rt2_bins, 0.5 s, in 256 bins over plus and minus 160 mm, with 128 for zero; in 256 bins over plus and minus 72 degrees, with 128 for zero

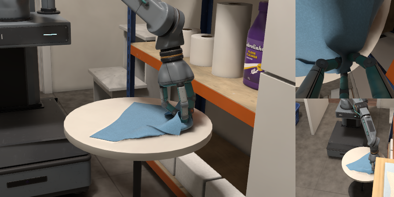R 725 355 492, 24 13 -96, 64 73 26, 6, tips 0 -4 144, 13 6 147, -14 6 148. Camera 1645 -152 896, -87 38 -32, 39 92 3

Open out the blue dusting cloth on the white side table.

0 128 128 128 128 128 128 194 128 108 131 146 138 132 110 139 131
